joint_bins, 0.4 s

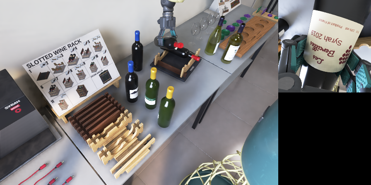R joints 116 30 23 75 -18 -70 30, 800 -322 1035, -36 34 -87, -50 -86 -13, 73. Torso joints 796. Base. Camera 276 491 1708, 43 -46 -77, -73 -68 0

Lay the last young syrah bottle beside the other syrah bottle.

137 115 111 143 91 154 118 144 128 128 128 128
